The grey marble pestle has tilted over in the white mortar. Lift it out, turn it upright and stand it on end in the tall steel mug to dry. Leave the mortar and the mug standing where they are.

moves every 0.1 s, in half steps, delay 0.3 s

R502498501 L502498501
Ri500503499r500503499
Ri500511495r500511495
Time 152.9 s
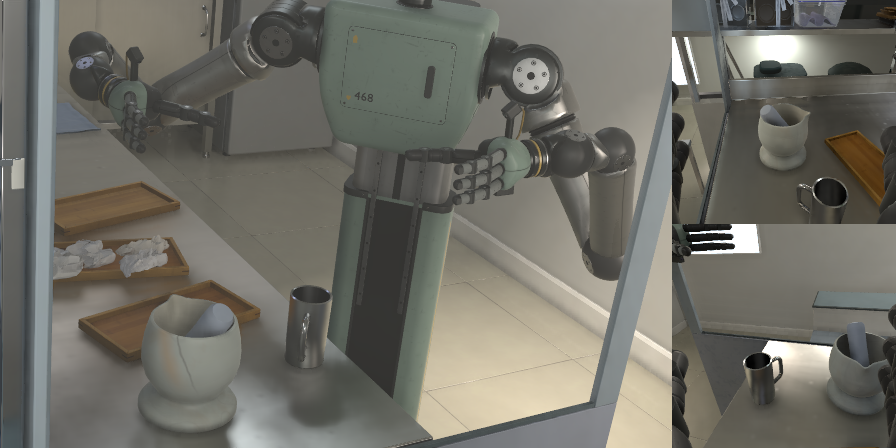C522 R453644685573507432432498427126t500425645i523574647m500574647r477574647e424675796 L555637646409507460460506592126t500576645i523426647m500426647r477426647e647689711

Ri500517491r500517491
Ri500519489r500519489
Ri500516489r500516489
Ri500512491r500512491
Ri500508493r500508493
Ri500505496r500505496
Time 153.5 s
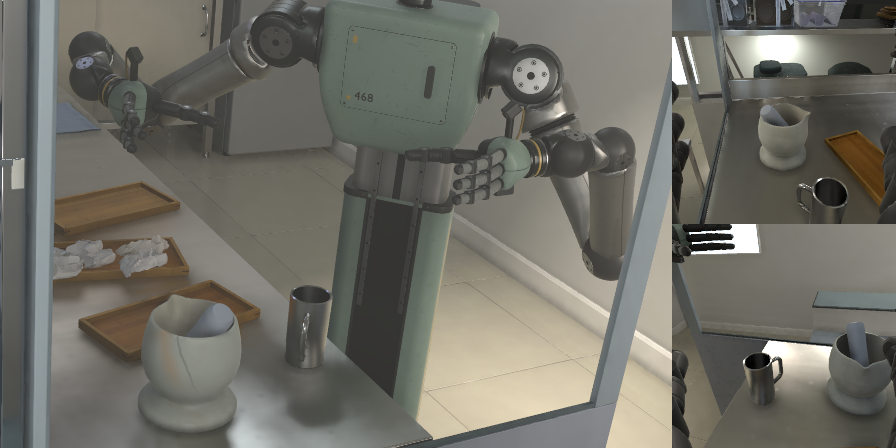C522 R453644684573507432432498427126t500425645i523589639m500574647r477589639e424675796 L555637646409507460460506592126t500576645i523426647m500426647r477426647e647689711

hold
R506502492502500504500t500504500m500496500
R512508471506500509500t500507500m500493500
R517512448510500513500t500510500m500491500
R522516427514502518500t500511500m500490500 L502500501
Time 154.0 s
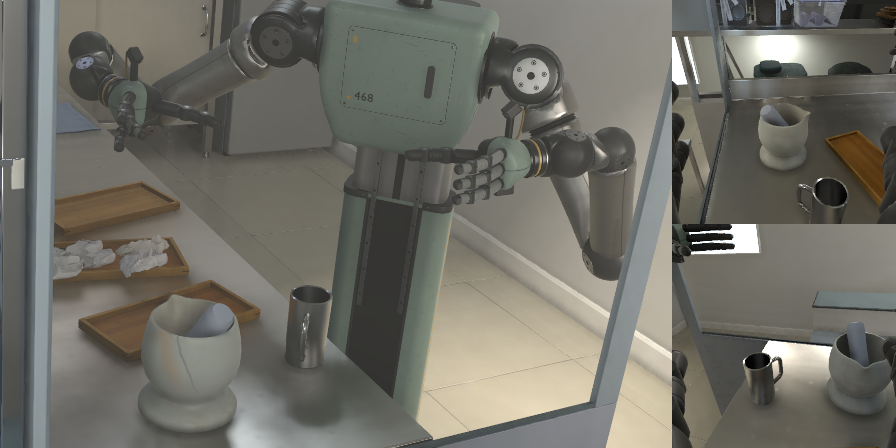C522 R453644684573507432432498427126t500424645i523603629m500574647r477603629e424675796 L555637646409507460460506592126t500576645i523426647m500426647r477426647e647689711

R526518419516502519500t500509500m500490500
R525516424516502519500t500508499m500489499
R521514428514502521500t500506499m500489499
R519512432513504520500t500506500m500489500e487468410
R520512433514504518500t500507500m500490500e502486397
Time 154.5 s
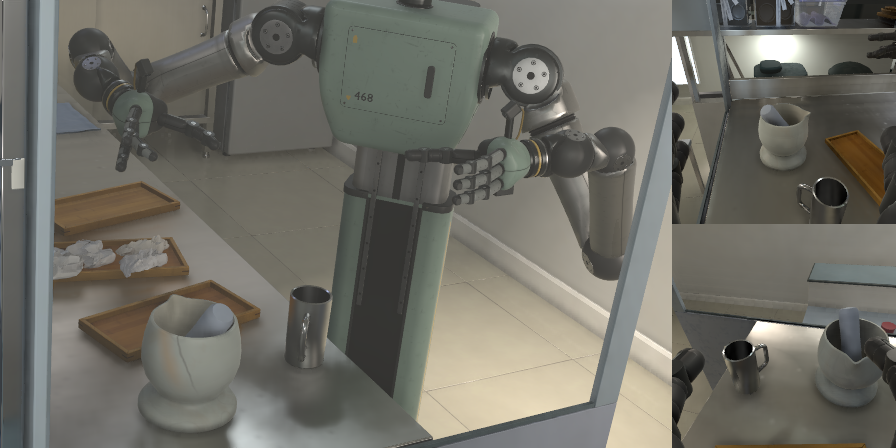C522 R458649669571523434432497426105t500437646i523603629m500560647r477603629e414664784 L555637646409507460460506591126t500576645i523426647m500426647r477426647e647689711

R526514425516502519500t500508500m500489500e512486384
R528516416516500522500t500509500m500495500e520476373
R530516410518500523500t500509500m500495500e521452378
R531518408519502524500t500509500e522430387
R529520412519504524500t500501500m500499500e529422394
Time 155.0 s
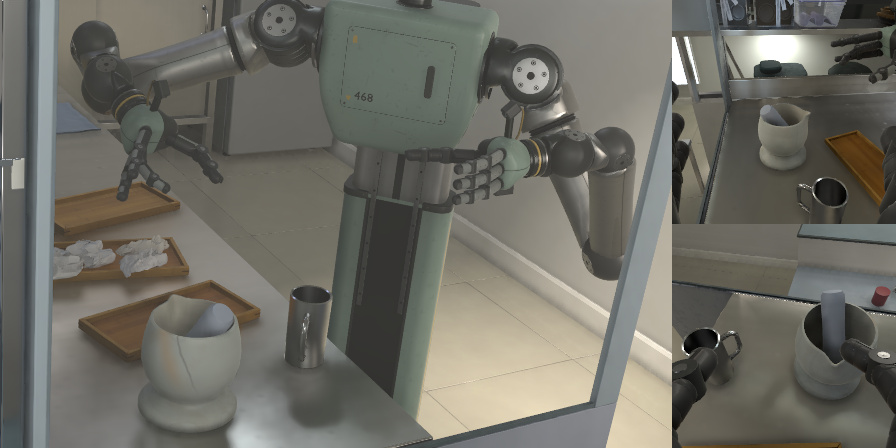C522 R463654648564545438432496427080t500446645i523603629m500544646r477603629e411655759 L555637646409507460460506591126t500576645i523426647m500426647r477426647e647689711

R530524413518504523500t500505500i500498502m500486499r500498502e541420396
R529528414516502522500t500498499i500500501m500499500r500500501e554430401
R528534423514502521500t500502499m500502500e565448406
R524536441511502516500t500501500m500504501
R519534462t500504500m500503500
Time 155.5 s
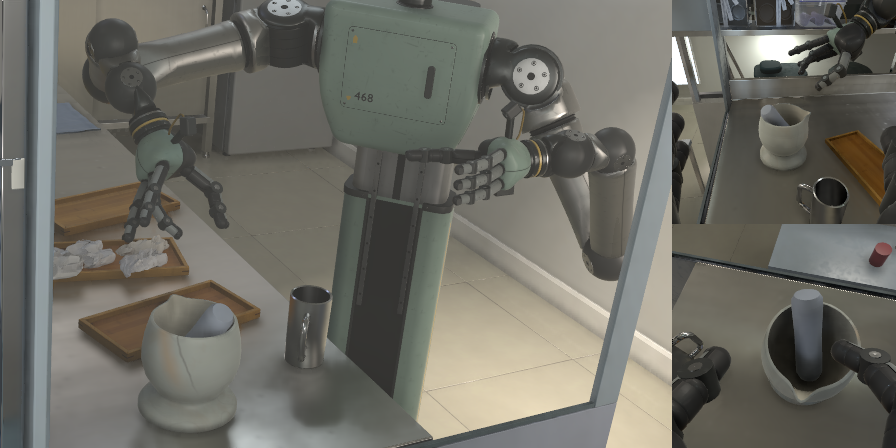C522 R471661623552567448433494426065t500455645i523603629m500537646r477603629e419637728 L555637646409507460460506591126t500576645i523426647m500426647r477426647e647689711

R513524482i500501499r500501499
R505512496
hold
Ri500502498r500502498
hold
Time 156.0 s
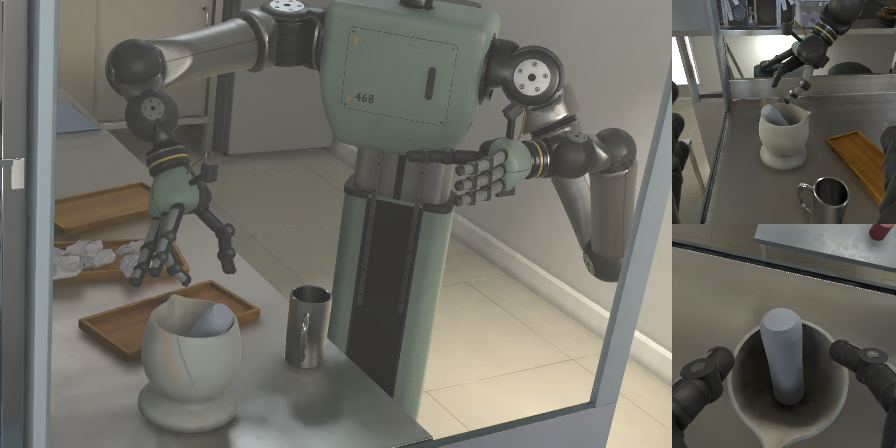C522 R476670608544577453433493426063t500458645i523601630m500538647r477601630e431630712 L555637646409507460460506591126t500576645i523426647m500426647r477426647e647689711

hold
hold
R501496506
hold
hold
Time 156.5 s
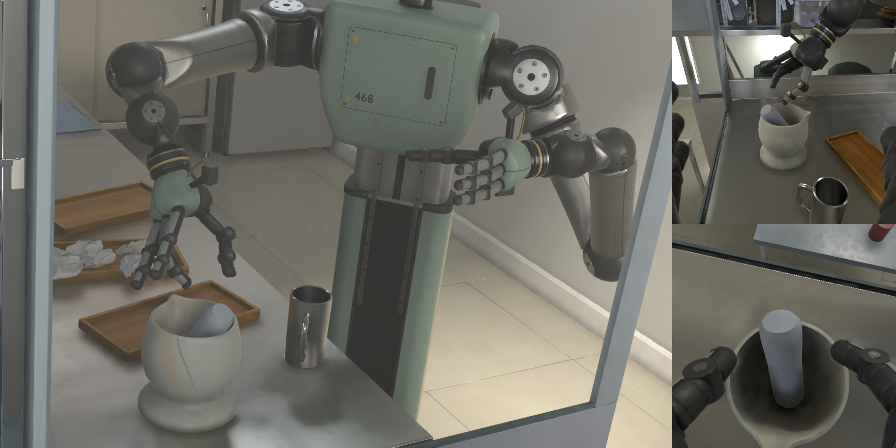C522 R476670608544577453433493426063t500459645i523601631m500539646r477601631e431631712 L555637646409507460460506591126t500576645i523426647m500426647r477426647e647689711

hold
R507512498
R516528492
R518538489
R515540486
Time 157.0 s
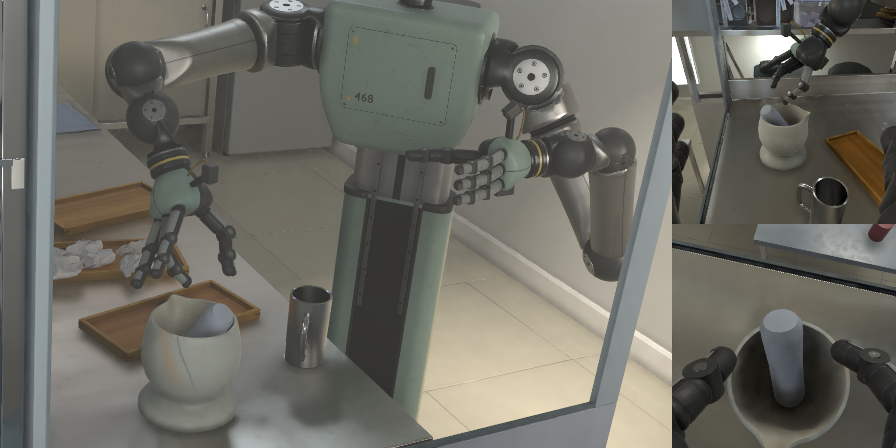C522 R476670608544576453433493426063t500459645i523601631m500539646r477601631e430631712 L555637646409507460460506592126t500576645i523426647m500426647r477426647e647689711

R514538488
R510530490499500502500t500502500i500502498m500498500r500502498
R509524494t500505500m500495500
R505518496t500508500m500491500
R503510500500500500500t500511500i500502498m500489500r500502498
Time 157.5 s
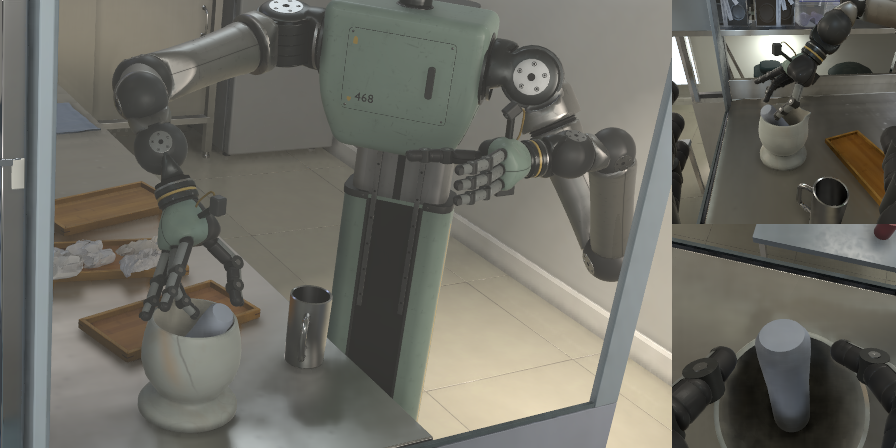C522 R480681604544577453433493426063t500459645i523601631m500539646r477601631e434635710 L555637646409507460460506591126t500576645i523426647m500426647r477426647e647689711

Rt500512500m500489500
Rt500512500m500489500
Rt500505500m500495500
Rt500505499m500492498
Rt500516495i500499500m500474490r500499500
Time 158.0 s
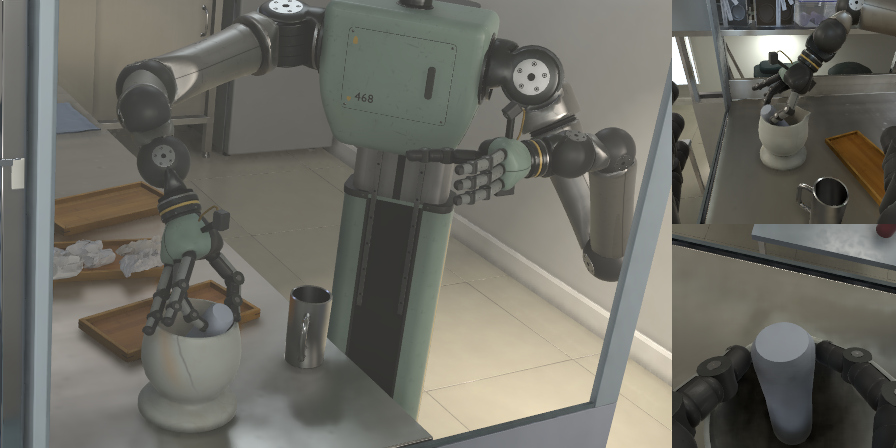C522 R481684603544577453433493426039t500470645i523600632m500527647r477600632e436637709 L555637646409507460460506591126t500576645i523426647m500426647r477426647e647689711

Rt500527489i500497503m500459479r500497503
Rt500531486i500495504m500456475r500495504
Rt500532486i500495504m500455475r500495504
Rt500531486i500495504r500495504
Ri500495504r500495504
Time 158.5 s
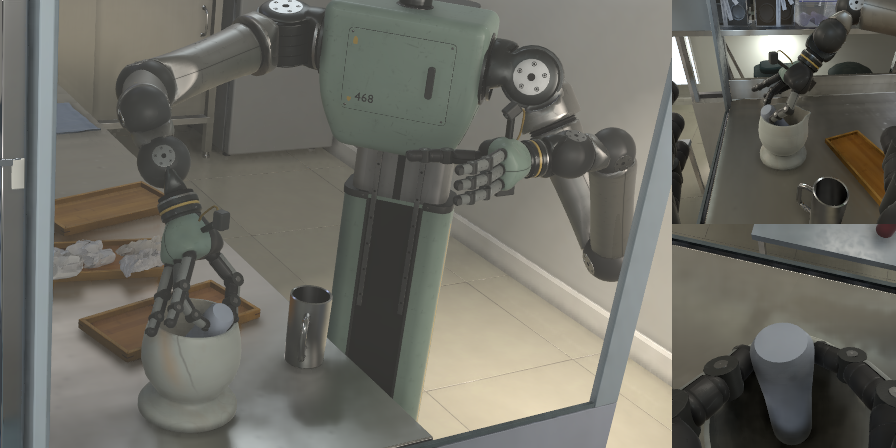C522 R481685603544577453433493426033t500473645i523597635m500524646r477597635e436637709 L555637646409507460460506591126t500576645i523426647m500426647r477426647e647689711

hold
hold
R499494504
hold
hold
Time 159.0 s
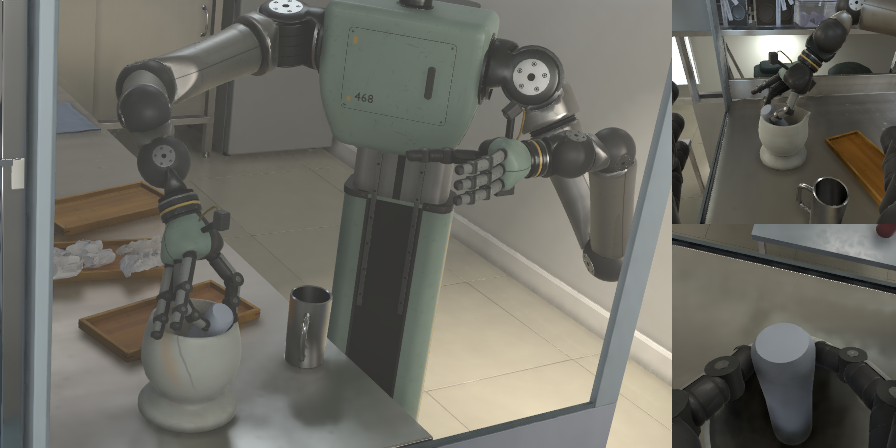C522 R481685603544577453433493426033t500474644i523589640m500524646r477589640e436637709 L555637646409507460460506591126t500576645i523426647m500426647r477426647e647689711

hold
R498480506
R498460509
R498440509
R498426513
R498414513
